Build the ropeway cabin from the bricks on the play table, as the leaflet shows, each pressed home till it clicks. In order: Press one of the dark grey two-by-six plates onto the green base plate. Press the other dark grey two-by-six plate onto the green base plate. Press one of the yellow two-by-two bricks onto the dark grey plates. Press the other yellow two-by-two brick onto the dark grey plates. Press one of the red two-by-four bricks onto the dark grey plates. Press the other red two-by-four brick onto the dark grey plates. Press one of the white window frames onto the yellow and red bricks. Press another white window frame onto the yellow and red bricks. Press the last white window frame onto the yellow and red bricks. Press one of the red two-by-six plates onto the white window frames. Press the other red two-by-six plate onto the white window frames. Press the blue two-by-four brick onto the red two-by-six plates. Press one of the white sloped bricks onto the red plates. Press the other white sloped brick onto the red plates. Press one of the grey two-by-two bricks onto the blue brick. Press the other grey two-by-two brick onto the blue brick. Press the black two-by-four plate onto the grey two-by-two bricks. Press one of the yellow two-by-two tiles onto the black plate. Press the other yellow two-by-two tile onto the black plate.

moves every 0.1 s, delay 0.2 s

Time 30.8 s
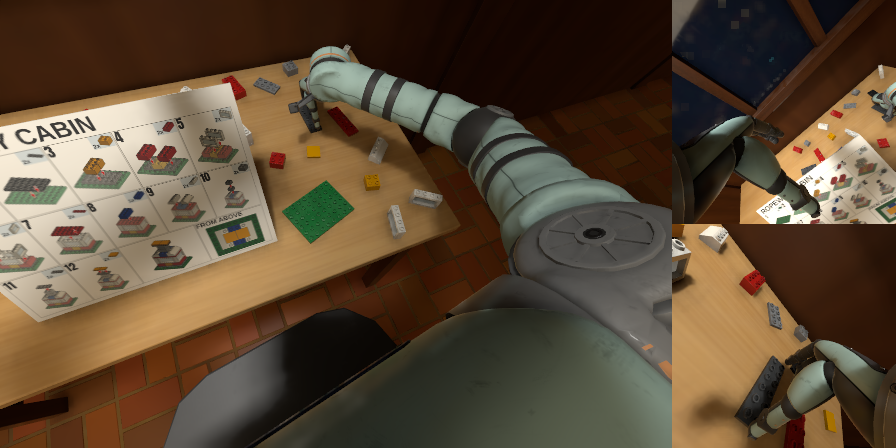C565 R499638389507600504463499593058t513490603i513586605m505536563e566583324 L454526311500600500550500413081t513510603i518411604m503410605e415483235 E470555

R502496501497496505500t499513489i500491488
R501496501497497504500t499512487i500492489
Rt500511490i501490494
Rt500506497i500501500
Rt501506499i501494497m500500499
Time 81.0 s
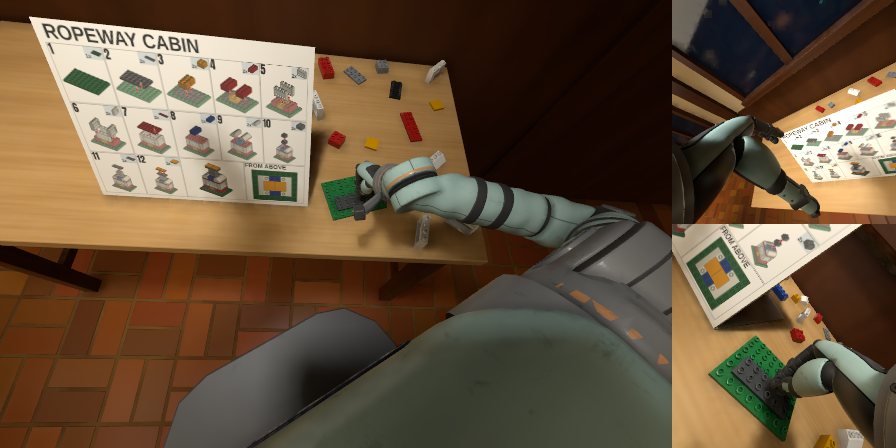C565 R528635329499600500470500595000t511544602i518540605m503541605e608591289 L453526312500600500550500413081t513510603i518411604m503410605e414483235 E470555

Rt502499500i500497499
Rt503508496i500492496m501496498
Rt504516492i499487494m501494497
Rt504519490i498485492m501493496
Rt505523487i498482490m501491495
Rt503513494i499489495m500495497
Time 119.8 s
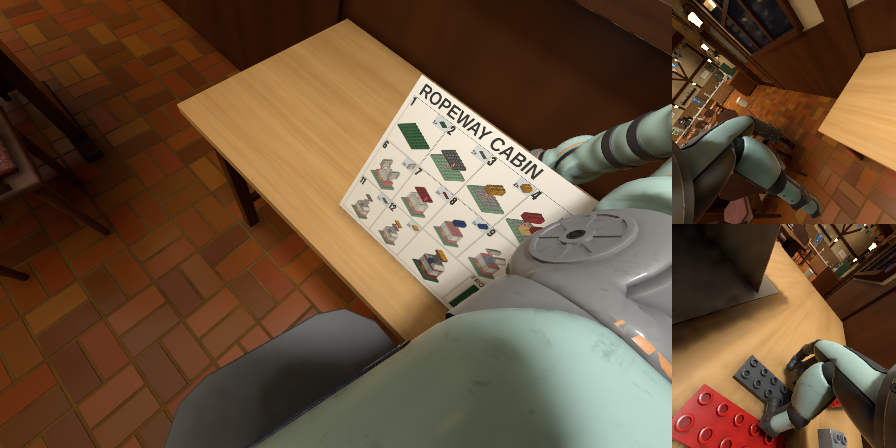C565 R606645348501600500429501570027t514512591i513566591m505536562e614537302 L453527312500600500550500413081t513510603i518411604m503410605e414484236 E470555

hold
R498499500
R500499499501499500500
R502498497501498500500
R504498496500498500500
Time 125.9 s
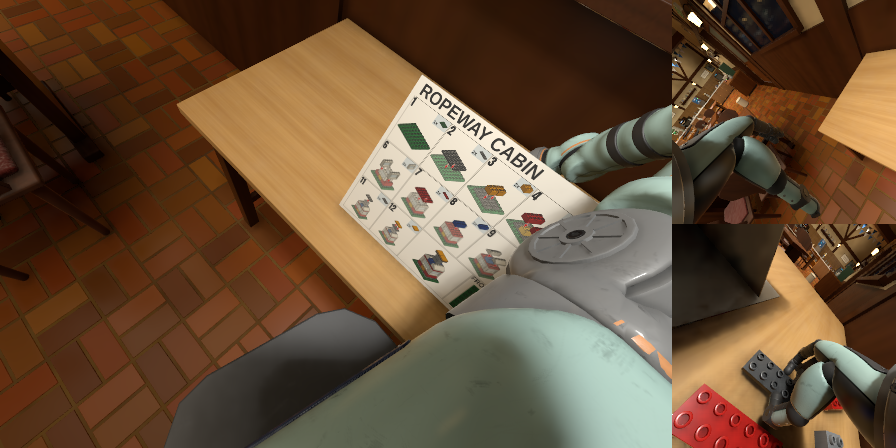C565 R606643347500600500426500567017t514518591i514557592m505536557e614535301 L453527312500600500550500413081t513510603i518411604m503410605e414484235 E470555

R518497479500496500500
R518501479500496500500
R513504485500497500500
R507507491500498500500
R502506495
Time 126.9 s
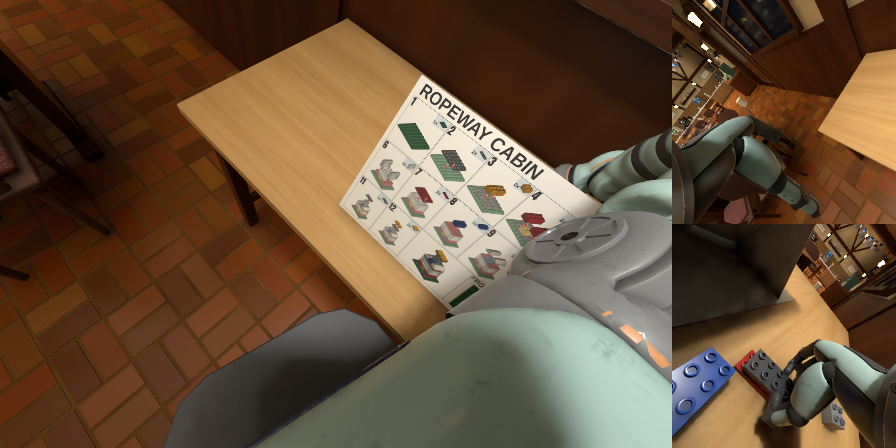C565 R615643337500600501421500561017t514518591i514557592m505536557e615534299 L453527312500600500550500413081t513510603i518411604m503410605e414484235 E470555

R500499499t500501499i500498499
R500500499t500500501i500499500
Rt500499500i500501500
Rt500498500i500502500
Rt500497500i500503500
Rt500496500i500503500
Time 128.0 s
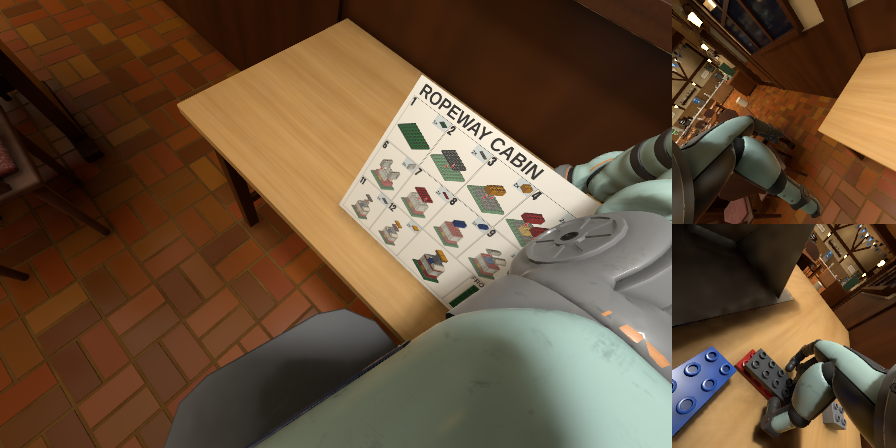C565 R615644337500600501421500561027t512511591i513565591m505536558e615535299 L453527312500600500550500413081t513510603i518411604m503410605e414484235 E470555

hold
Rm500500501
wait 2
R500496499
R500494499
R500493498
R500492498
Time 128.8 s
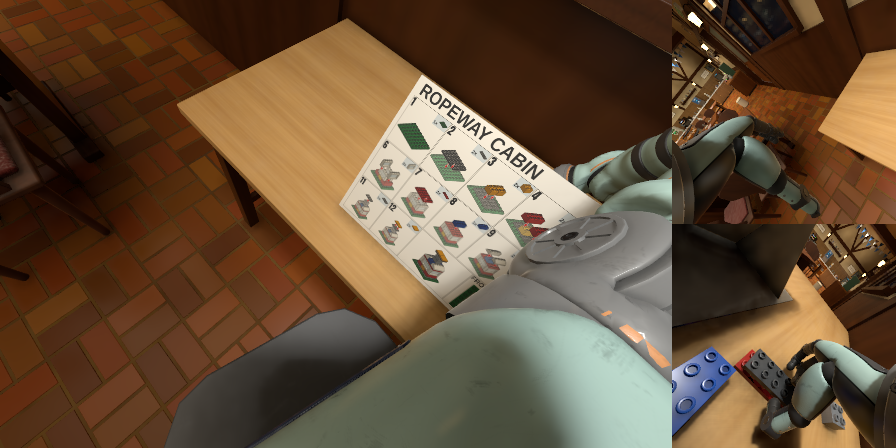C565 R616643337500600501421500561029t513511591i513568592m505536562e615535299 L453527312500600500550500413081t513510603i518411604m503410605e414484235 E470555

R500492499
R500494499
R500497499
hold
hold
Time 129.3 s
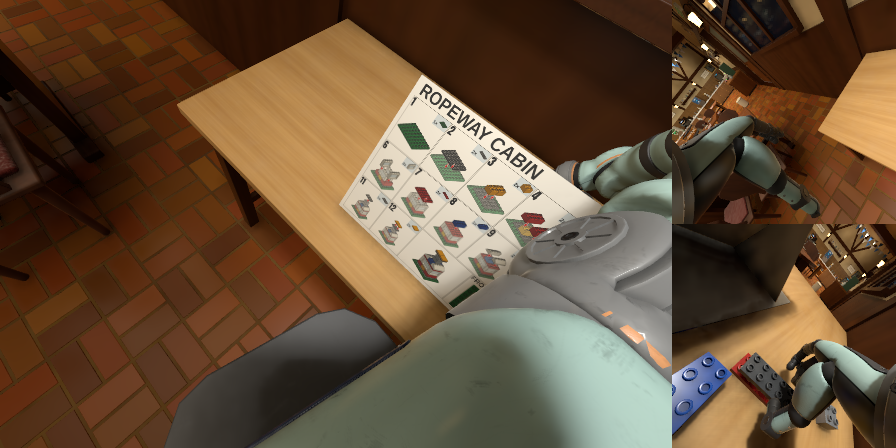C565 R616641337500600501421500561029t513511591i513568592m505536562e615532298 L453527312500600500550500413081t513510603i518411604m503410605e414484235 E470555

hold
Rt501499502i500502504m500500503
Rt501493509i501509511m499502517
Rt502486512i502517512m498519535
Rt499481510i503515509m498546539
Rt500486505i504511502m499546526
Rt499491501m500537509
Rm500519500
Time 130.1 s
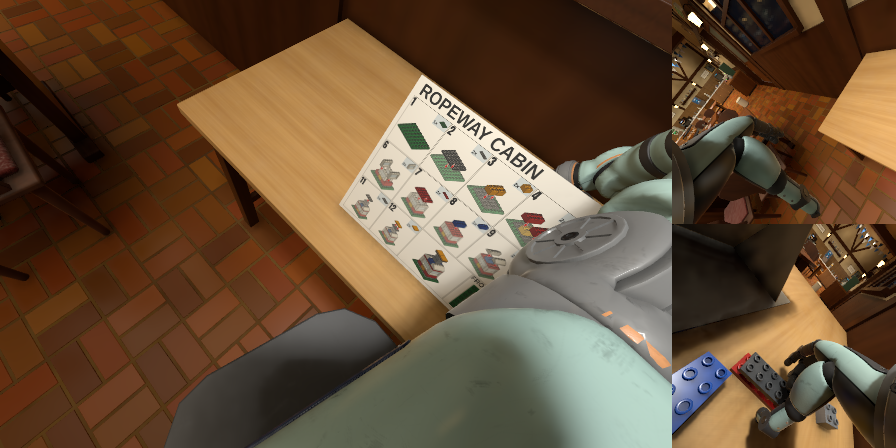C565 R616641337500600501421500561057t514498603i515584604m504551597e615532298 L453527312500600500550500413081t513510603i518411604m503410605e414484235 E470555

hold
hold
Rt499503501i500498501m500499500
Rt499506501i500491501m500495500
hold
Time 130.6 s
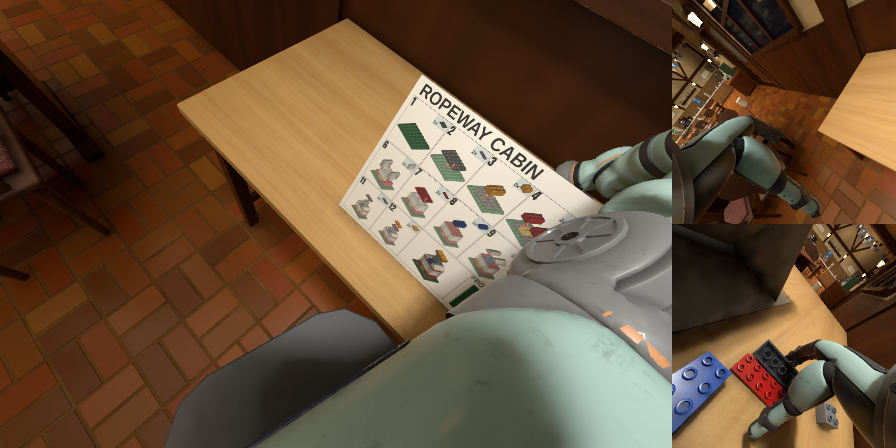C565 R616641337500600501421500561081t513490603i517589604m503590605e615532298 L453527312500600500550500413081t513510603i518411604m503410605e414484235 E470555

Rt500506501m500495500
Rt500505500i500495500m500495500
Rt500505500i500494500m500495500
Rt500504500i500494500m500495500
Rt500504500i500494500m500495500
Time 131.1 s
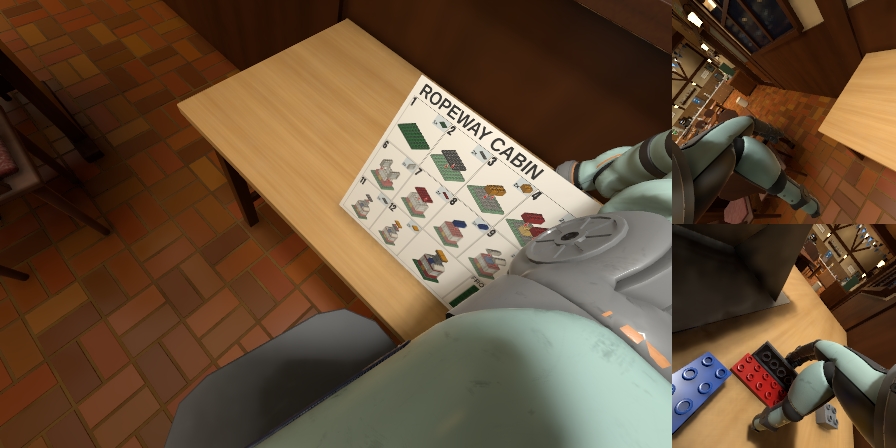C565 R616641337500600501421500561071t513497605i517579605m503583605e615532298 L453527312500600500550500413081t513510603i518411604m503410605e414484235 E470555

Rt500505500i500494500m500495500
Ri500494500m500495500
Rt500504500i500495500m500495500
Rt500504500i500495500m500495500
Rt500504500i500495500m500495500
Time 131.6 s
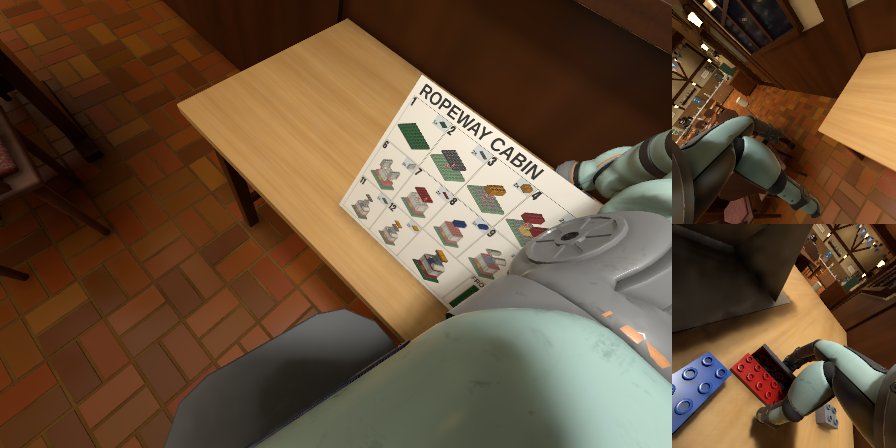C565 R616641337500600501421500561056t513504605i517570605m503576605e615532298 L453527312500600500550500413081t513510603i518411604m503410605e414484235 E470555

Rt500504500i500495500m500495500
Rt500504500i500495500m500495500
Rt500504500i500495500m500495500
Rt500504500i501501500m500495500
Rt500504500m500495500
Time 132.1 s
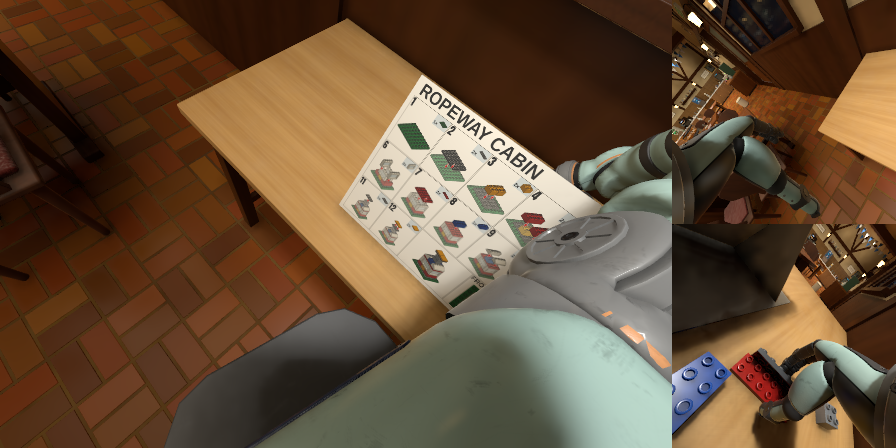C565 R616641337500600501421500561044t513509605i517562605m503568605e615532298 L453527312500600500550500413081t513510603i518411604m503410605e414484235 E470555

Rt500505500m500495500
Rt500505500i500501500m500495500
Rt500505500m500495500
Rt500505500m500495500
Rt500505500m500495500
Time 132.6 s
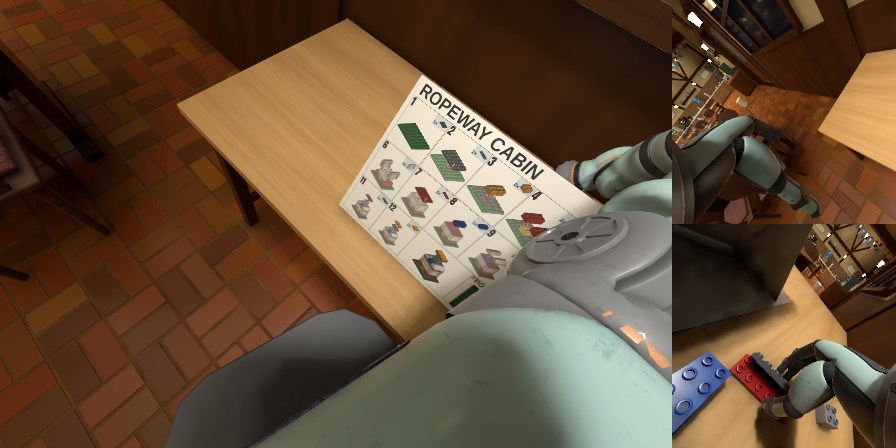C565 R616641337500600501421500561034t513516605i518563605m503561605e615532298 L453527312500600500550500413081t513510603i518411604m503410605e414484235 E470555

Rt500505500m500500499
Rt500505500m500501500
R500498499t500505500
Rt500504500
Rt500505500
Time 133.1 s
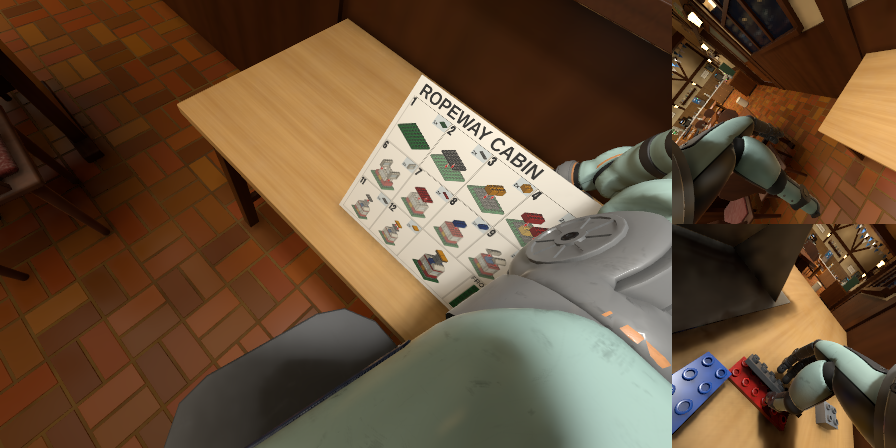C565 R616641337500600501421500561025t513522605i518563605m503557605e615532298 L453527312500600500550500413081t513510603i518411604m503410605e414484235 E470555

Rt500505500
Rt500505500
Rt500505500
R499498499t500505500
R498497500t500505500
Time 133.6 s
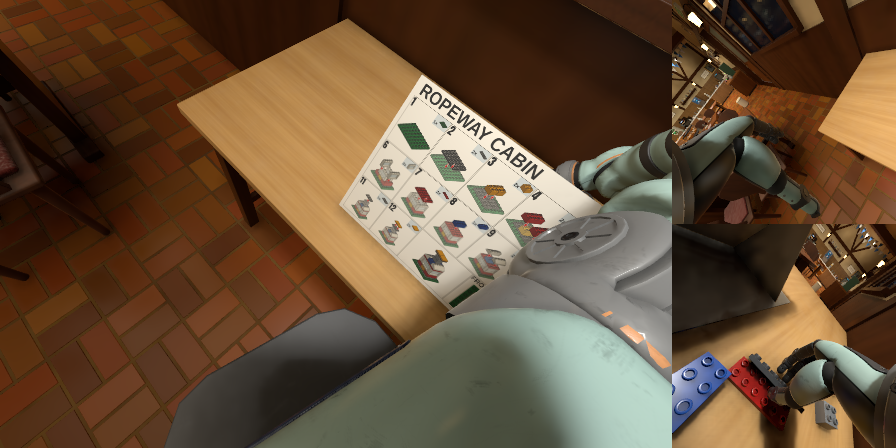C565 R616640337500600501421500561019t513529605i518563605m503558605e615532298 L453527312500600500550500413081t513510603i518411604m503410605e414484235 E470555

R496496501500501500500t500505500
R495496501t500504498i500497500m500497499
R495496501500501500500t500500499i500499500m500499500
R495497502500501500500t500501500i500495500m500495500
R495498502500501500500i500495500m500495500
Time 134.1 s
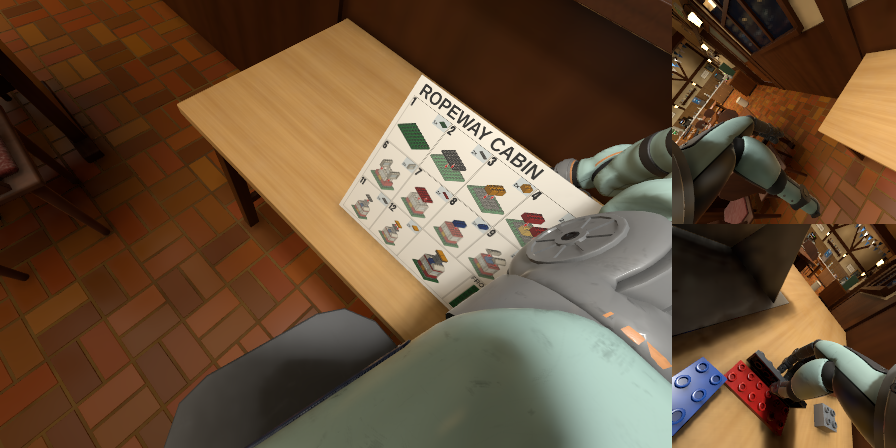C565 R614640337500600500421500562012t513536605i518563605m503558605e615531298 L453527312500600500550500413081t513510603i518411604m503410605e414484235 E470555

R495498502m500495500
R495498501t500499500i500495500m500500499
R497498500500501500500t500501499i500499500m500499499
R499498499t500509497i500497499m500497499
Rt501516494i500494498m500495498
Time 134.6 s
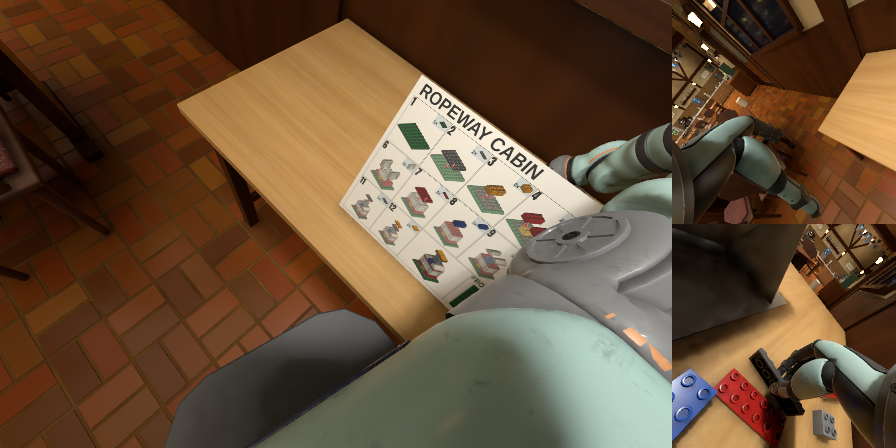C565 R612639339500600500422500563009t513534605i518557605m503554606e615531298 L453527312500600500550500413081t513510603i518411604m503410605e414484235 E470555

Rt502518493i499491497m500494498
Rm500493497
R499498499
hold
Rt501515494i500491498
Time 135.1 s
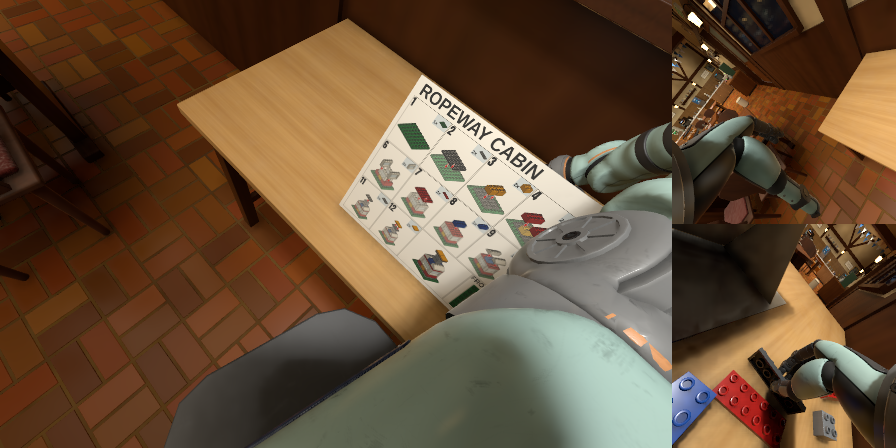C565 R612639339500600500423500564005t513537604i517556605m503554605e615531298 L453527312500600500550500413081t513510603i518411604m503410605e414484235 E470555

hold
hold
R500495499
R500490498
R500482499
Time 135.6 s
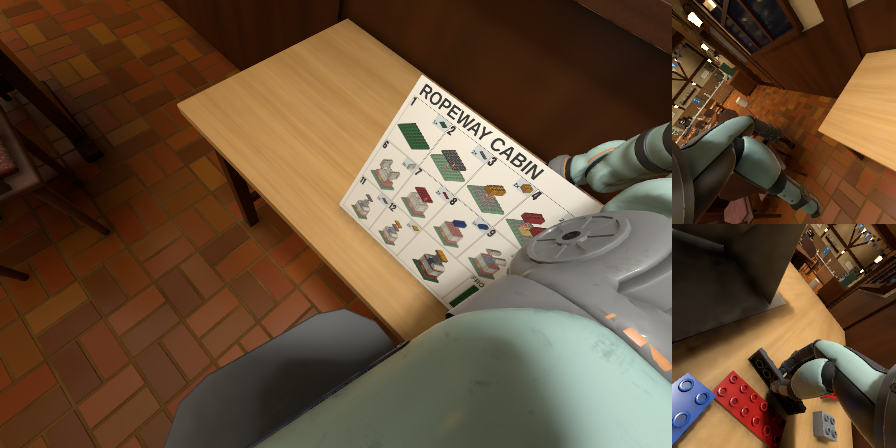C565 R611639339500600500423500564005t513537604i517556605m503554605e615530298 L453527312500600500550500413081t513510603i518411604m503410605e414484235 E470555

R499473500
R498464500
R497457500
R497453500
R497452500500500501500
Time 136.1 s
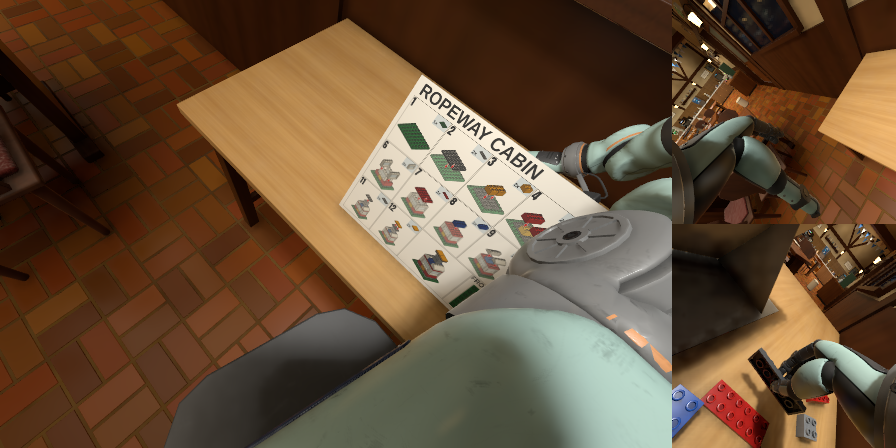C565 R611628339501600500423500564005t513537604i517556605m503554605e614521293 L453527312500600500550500413081t513510603i518411604m503410605e414484235 E470555

R497457501e493476484
R497464501
R499473500
R499483500
R499491500
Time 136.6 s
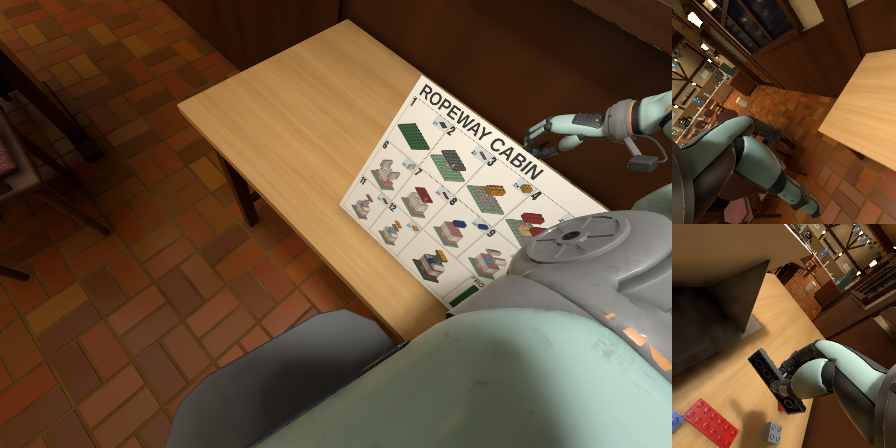C565 R610605340500600500423500564005t513537604i517556605m503554605e610506284 L453527312500600500550500413081t513510603i518411604m503410605e414484236 E470555

R500496499t500515493
hold
hold
hold
B498500496
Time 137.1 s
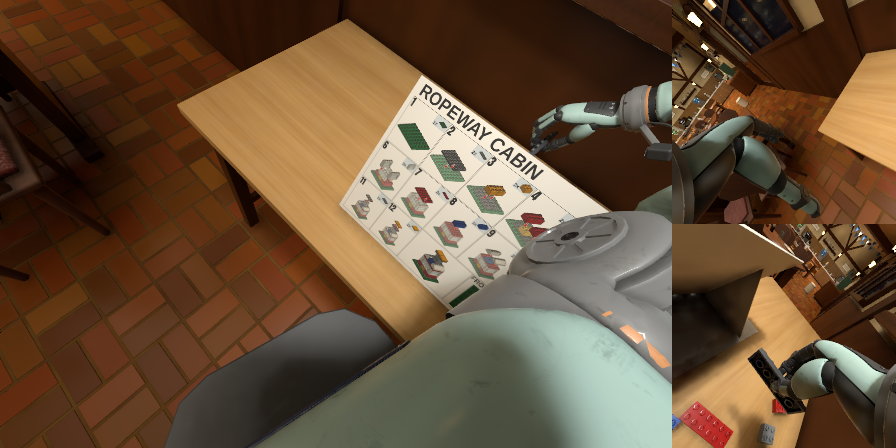C565 R610601341500600500423500564005t513537604i517556605m503554605e609503283 L453527312500600500550500413081t513510603i518411604m503410605e414484236 E470555

B493501487
B488502476
B482502465
Rt499514494m501492497 B476503455
B471504446
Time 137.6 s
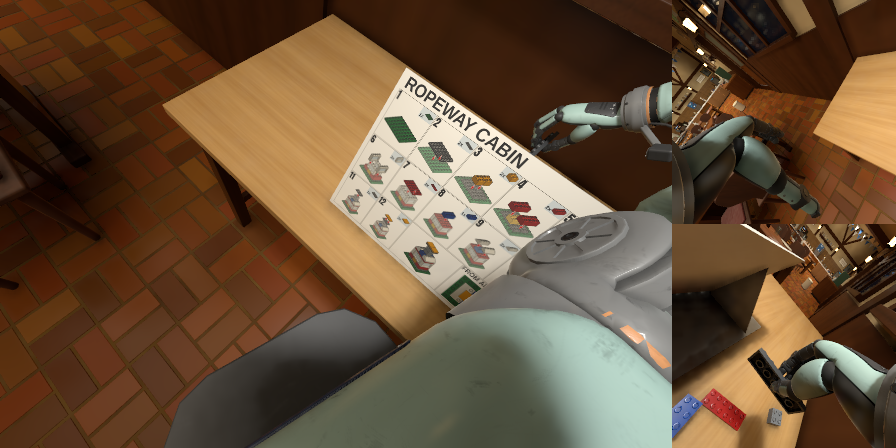C565 R610601340500600500423500564005t513537604i517556605m503554605e608503284 L453527312500600500550499413081t513510603i518411604m503410605e414484234 E470555

B468505438
B465506431
B462507427
B461507424
B461507423
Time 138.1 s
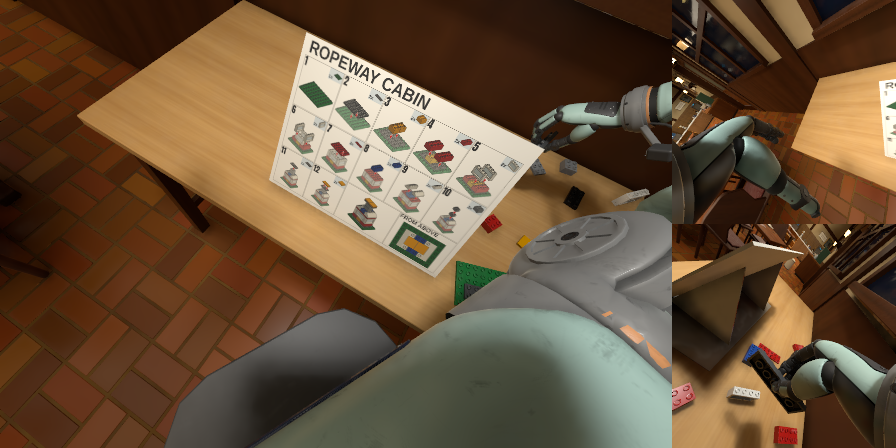C565 R610601340500600500423500564005t513537604i517556605m503554605e606503287 L453527312500600500550500413081t513510603i518411604m503410605e412484234 E470555

B461507424
B462506426
B464506431
B467505437
B471504445
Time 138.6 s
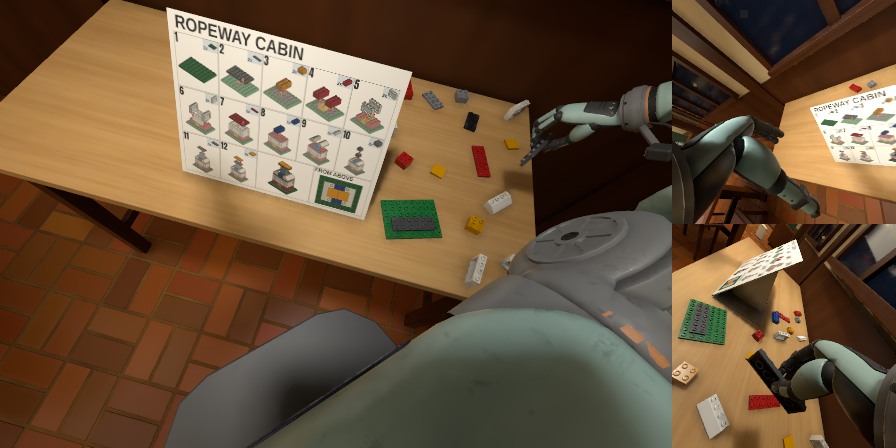C565 R609601341500600500423500564005t513537604i517556605m503554605e605503287 L453527312500600500550500413081t513510603i518411604m503410605e412484235 E470555

B476504454
B481503463
B487502474
R499498500 B493501486
hold
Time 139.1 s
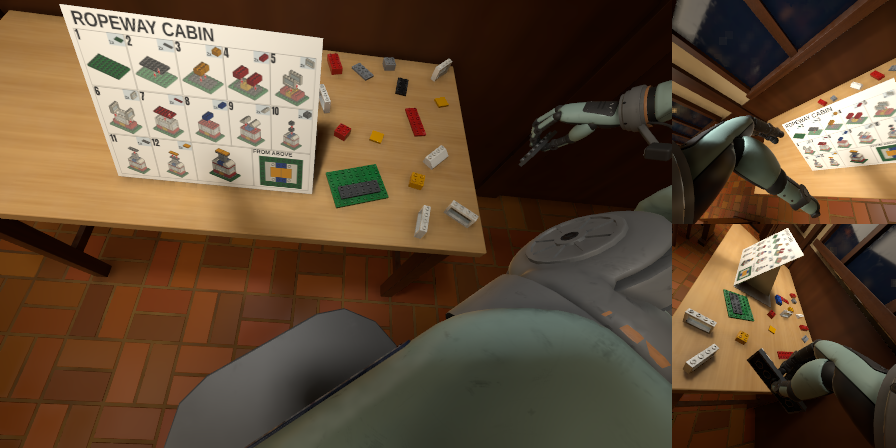C564 R609601341500600500423500564005t513537604i517556605m503554605e607504285 L452527313500600500550500413081t513510603i518411604m503410605e413484236 E470555

hold
hold
hold
hold
hold
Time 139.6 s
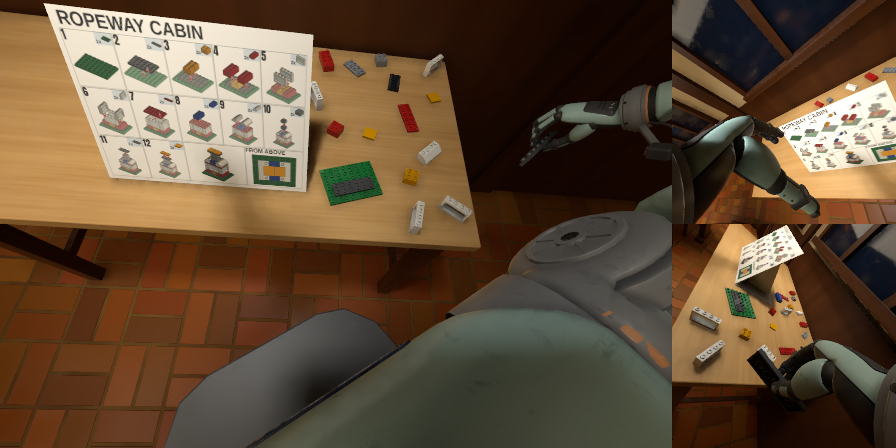C565 R610601341500600500423500564005t513537604i517556605m503554605e609503282 L453527312500600500550499413081t513510603i518411604m503410605e414484235 E470555

hold
hold
hold
R497500500
R490505504500498500500
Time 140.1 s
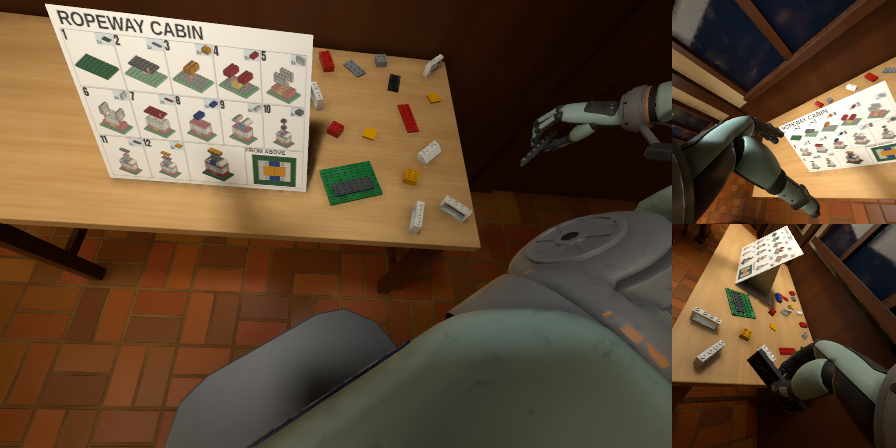C565 R610601341500600500423500564005t513537604i517556605m503554605e609503283 L453527312500600500550500413081t513510603i518411604m503410605e414484236 E470555

R479513509501497499500
R467521514501496499500e501513519
R456526516501495500500
R446531514502495501500e502525524
R437533511503496502500t501514495
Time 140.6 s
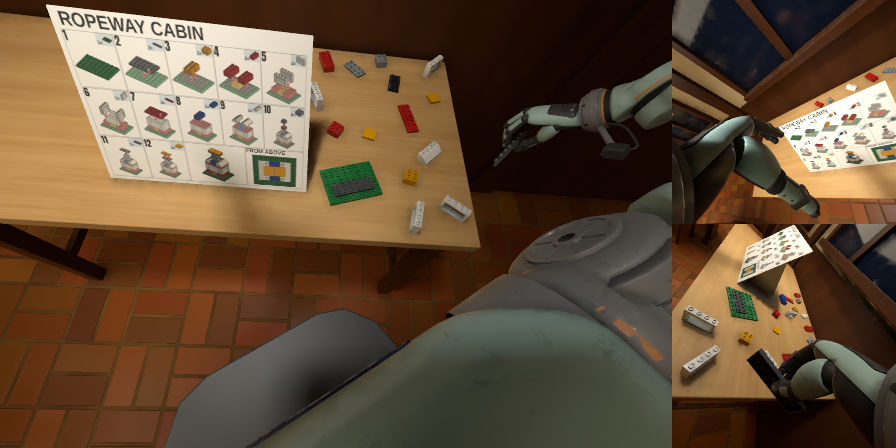C564 R598609346501600500420500560005t512537604i517556605m503554605e609507288 L453527312500600500550500413081t513510603i518411604m503410605e414484236 E470555

R431531506503498503500
R429524501503501505500
R433517498503504506500e508542513
R440509496503507506500
R453500495503510505500e513546496
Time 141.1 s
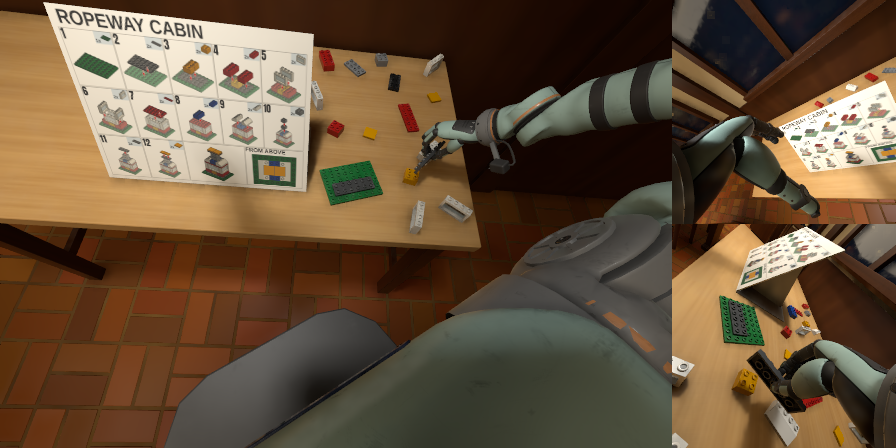C565 R563625350495600504418493557005t513537605i517555605m503554605e612524299 L453527312500600500550500413081t513510603i518411604m503410605e414484235 E470555

R465491498503513505500e514544489
R480485499502514504500e514539483 Le500504502
R493483499502515503500e513535480
R502483501502515501500e511529480
R508480503503513500500e510522479
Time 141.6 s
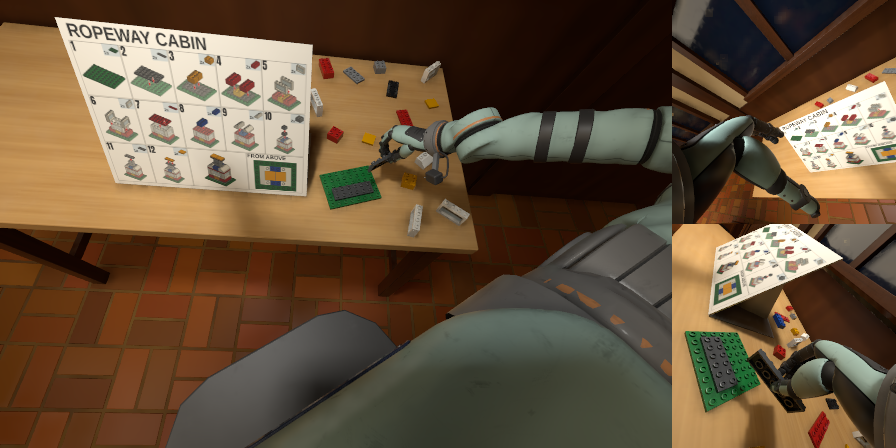C564 R543625350488599510433485573005t513537605i517555605m503553605e618548297 L452529313500600499550499413081t513510603i518411604m503410605e413484237 E470555

R512484501502511499500e508518481
R512488499501508499500
R508492498501505500500e503507492
R503497499 Le501503502
hold
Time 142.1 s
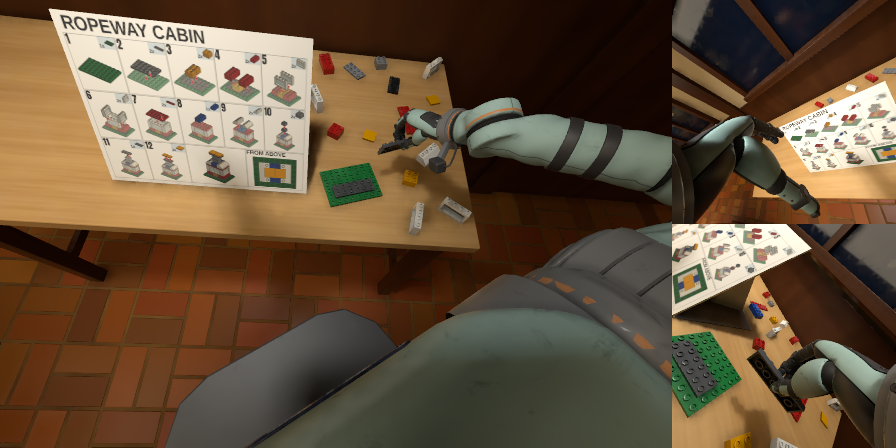C564 R548617351491598515450483585005t513537605i517555605m503553605e623557287 L453527313500600500550500413081t513510603i518411604m503410605e413484236 E470555

R500497500500500499500
hold
R500498498
R497500497501501500500
R492502497503502500500
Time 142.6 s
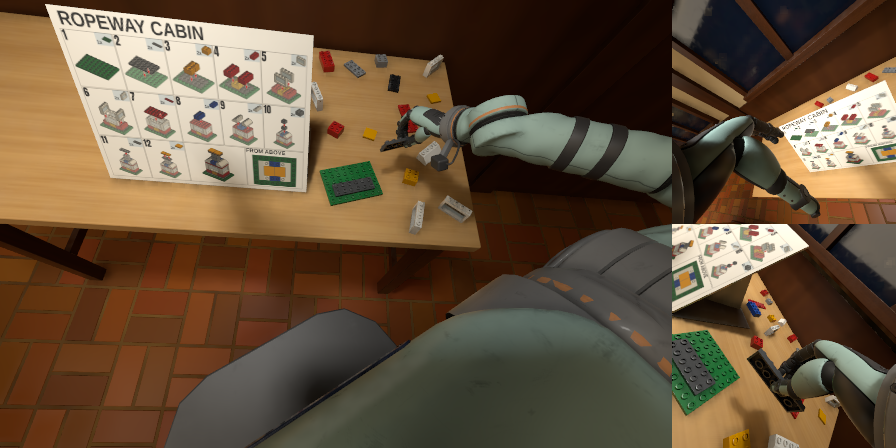C565 R549616351491599515451483585005t513537605i517555605m503553605e624558285 L453527312500600500550500413081t513510603i518411604m503410605e414484236 E470555

R484506496504502500500
R477509494506503500500
R470512493508505500500
R465515492510505501500
R466516492509504501500
